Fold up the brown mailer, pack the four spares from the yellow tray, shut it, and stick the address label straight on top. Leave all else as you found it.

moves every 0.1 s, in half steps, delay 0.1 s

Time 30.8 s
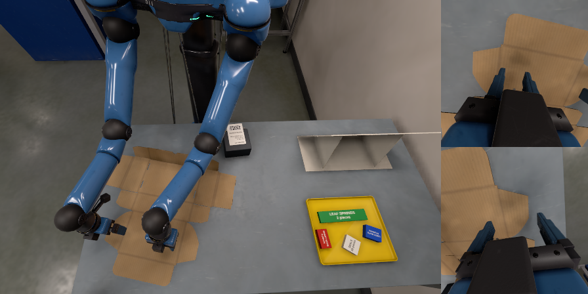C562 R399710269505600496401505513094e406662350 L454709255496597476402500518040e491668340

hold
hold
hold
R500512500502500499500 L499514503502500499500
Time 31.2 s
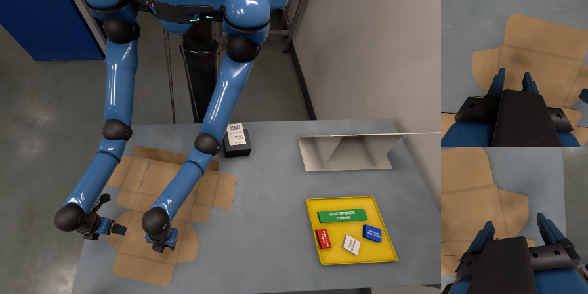C562 R399710269505600496401505513094e406662350 L454709255495597475402500518040e491668340

R500524500504500500500 L499526503505500498500
R500524500506500499500 L499528503506500499500
R500520500 L499522503504500500500
R501512502502500499500 L501512502
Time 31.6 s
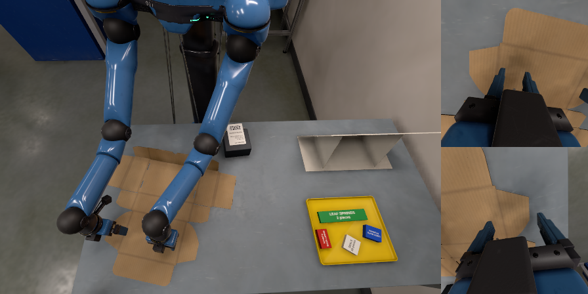C562 R399715269505600500401505513094e406660348 L454714255496598479402500518040e491667339

L501502502
hold
hold
hold
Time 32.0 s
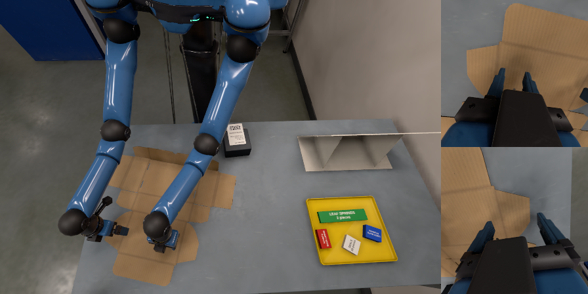C562 R399716269505600500401505513094e406660348 L454715256496598479402500518040e491667339

hold
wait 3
R497508499 L497514497
R495518498 L493528494
R501526497504500500500 L494530496
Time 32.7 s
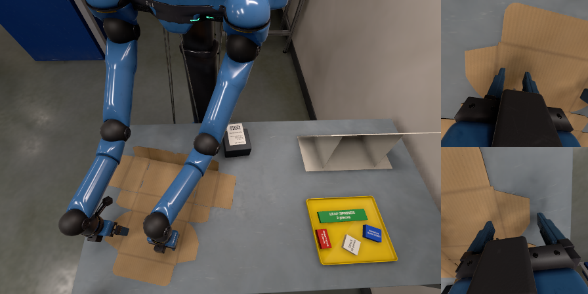C562 R399718269505600500401505513094e406660348 L453718255496598479402500518040e490666339

R509528496506500499500 L497524499
R516518497 L500520500
R519504498502500499500 L501518502
R518502496 L500520500
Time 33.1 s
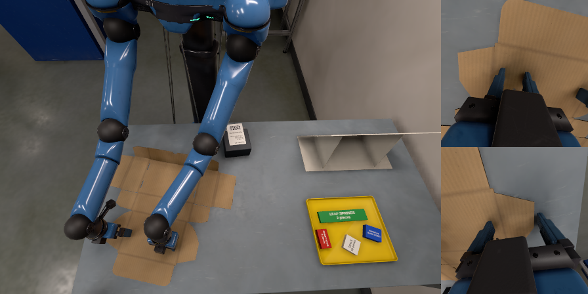C562 R401721268506600503401505513094e406656345 L453720255496598479402500518040e490666338

R513502494498500501500
R510500493489500500500
R510498493478500501500
R511496495469502503500
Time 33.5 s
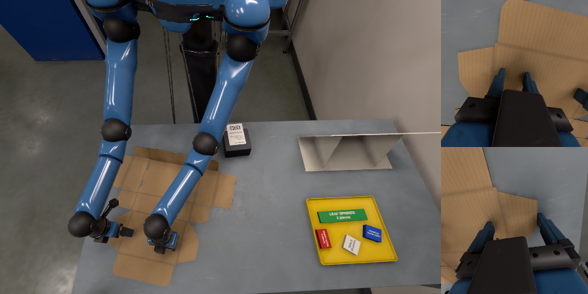C562 R402721268504600498401504514094e408658347 L453720255497598479402500518040e490666338

R510496493464504503500
R511498491466510502500
R511498491470514502500
R511496491477512502500
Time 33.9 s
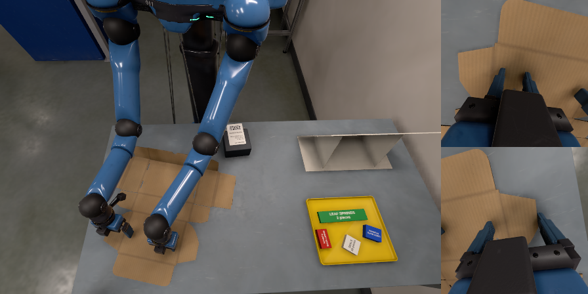C562 R402720267497595470402504521094e410677363 L453720254497598479402501518040e490665338

R513494490483510501500
R513486494 L499520503
R513480499
R511486500
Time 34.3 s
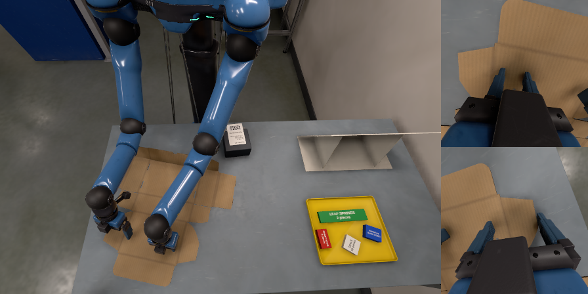C562 R403717266494593463403504525094e412680366 L453720254497598479402501518040e490666338

hold
hold
hold
R512488497502502495500
R516474497503500492500
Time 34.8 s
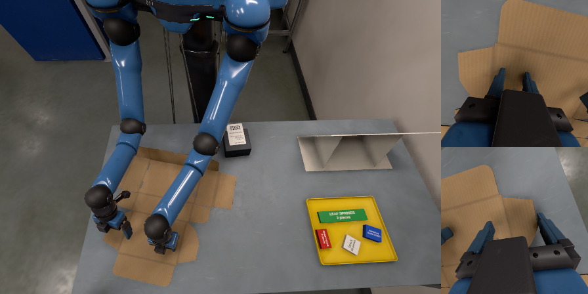C562 R403716266495593463403504524094e412680366 L453720254497598479402500518040e490666338

R522468495502500490500
R524468496501500488500
R528468494502498486500
R528470494502496486494
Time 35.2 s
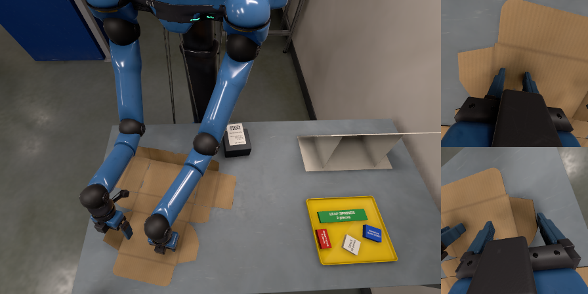C562 R407708266501593464404511524094e411677362 L453720254496598479402500518040e490666338

R528474494502496484500
R528480494502496484480
R526488495501496487500
R525496493498496490476
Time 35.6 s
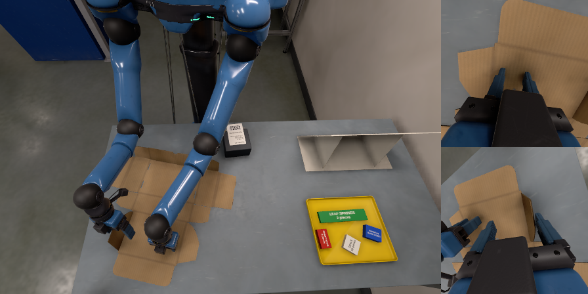C562 R413703265513593466405521521075e411675360 L453720254496598479402500518040e490666338

R524502494499496492500
R522510495499496492476
R520518495499496492500
R517526494499498494481
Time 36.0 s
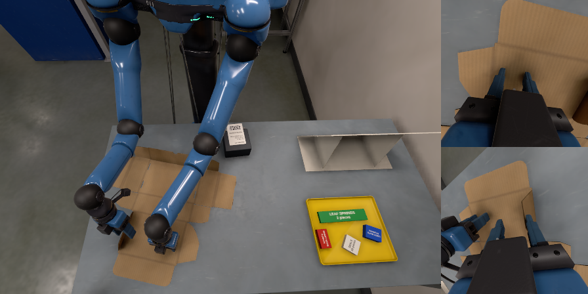C562 R419704264520592465406527518037e412676361 L453720254496598479402500518040e490666338

R514536496500498496500 L499520503502500499500
R514538496500500496495
R511540495500500496500
R511536495500500496500
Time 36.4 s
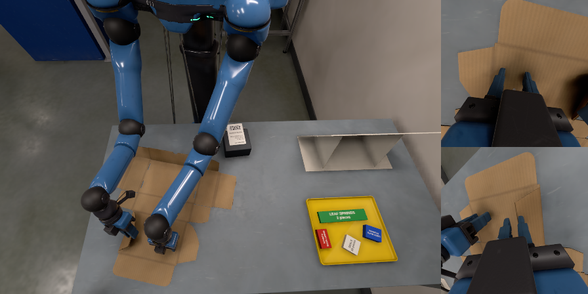C562 R422710264523591465406531517018e412677362 L453720254497598479402501518040e490665338

R507530497
R505524498
R503514497
hold
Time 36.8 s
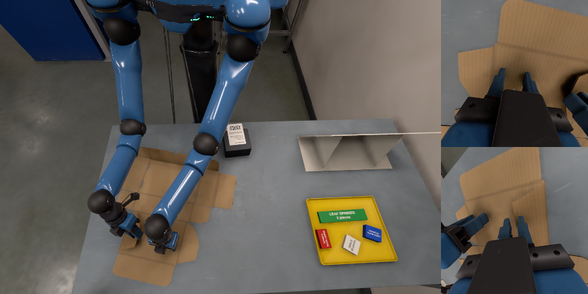C562 R424716264525590465407532517018e413678363 L453720254497598479402501518040e490665338

hold
hold
R498504496
hold
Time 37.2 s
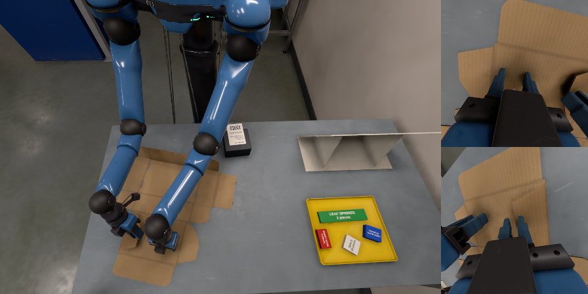C562 R424716264525590465407532517018e413678363 L453720254497598479402501518040e490665338

hold
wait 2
R495486498500500504509
R490468498503500512515
R480462500504500518500 L499514503
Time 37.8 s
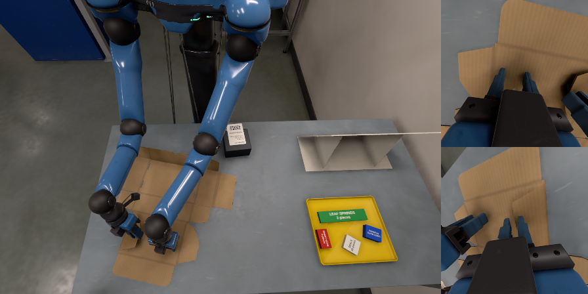C562 R423713264522591465406530517018e413677362 L453720254497598479402501518040e490666338

R468466501504500524516 L499506503
R455478507505500526500 L499486503
R451480509504500524500 L499460503
R456462509505500515500 L501436502
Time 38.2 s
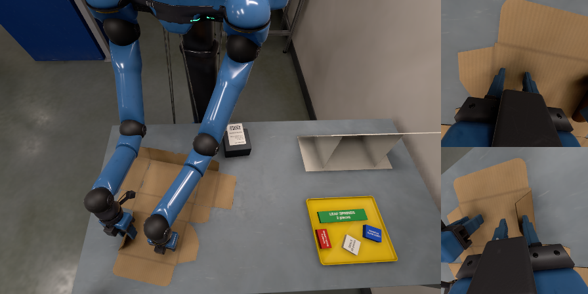C562 R415707265506595468402512518034e414675360 L453718255497598480402501518040e490666338

R471444504503500507505 L505434502500500500522
R511466486510500507500 L533470500509502500500
R548506470519500507500 L562512501520504500540
R545550473516500506500 L574530499524506500538
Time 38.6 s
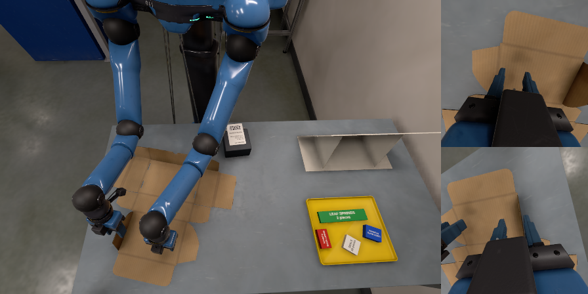C562 R413699263499596474402504518039e416667353 L457709255497599484402500519052e493664336

R521576488509500505500 L572530498522506501534
R504570500 L555522501518504501500
R497546503500500500504 L537512503512504501500
R497524503 L519504503
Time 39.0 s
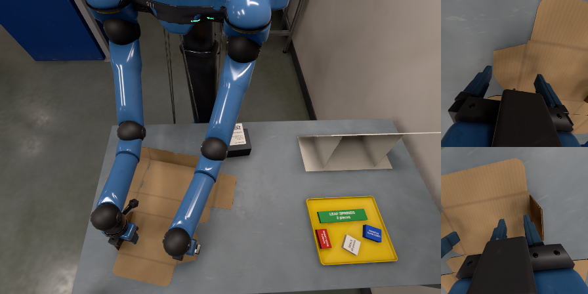C562 R418713261496598480402500518039e418666352 L472715255495600499403495523094e499661331

L507502501502500499500
hold
R502500499500500500504 L500500500
R500500500500500500497
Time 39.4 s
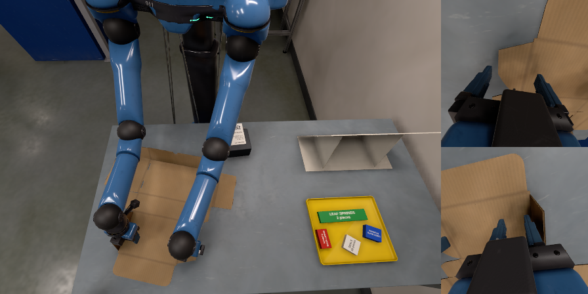C562 R418715261496598480402500518043e418666352 L473715255495600501403495523094e499660331

hold
hold
R501514502 L502508499
R501528502 L502520499
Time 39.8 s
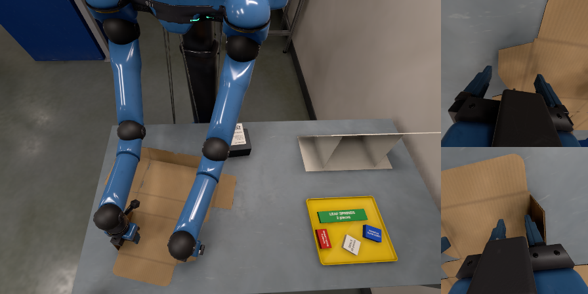C562 R418715261496598480402500518043e418666352 L473715255495600501403495523094e499661331

R500530500 L498528501504500498500
R499524498 L490528502506500499500
R500520500 L484516503504500500500
R501520502 L482506504
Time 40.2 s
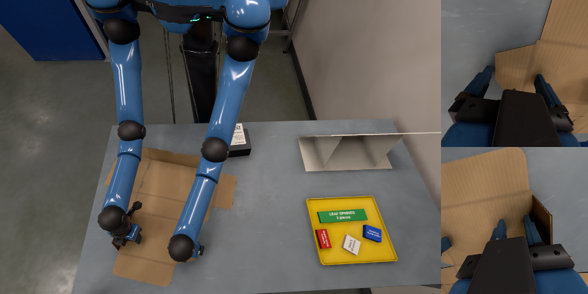C562 R418721261496598480402500518040e418667352 L472721255496600504403495523094e498657329

L481504502
L482502499498502501500
R501520502 L482500499491502504500
L484498498479500507500
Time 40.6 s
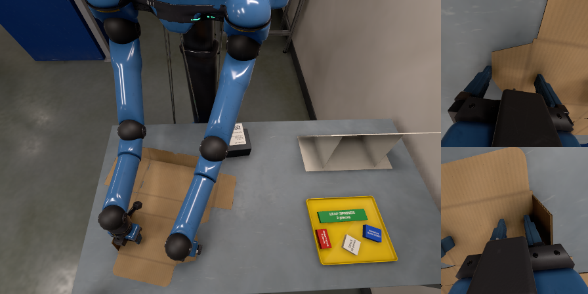C562 R418721261496598480402500518040e418666352 L471721256497600502403497523094e497657329

L485496500472498510500
L485494500467496510500
L484496498467490510500
L483498497469486509500
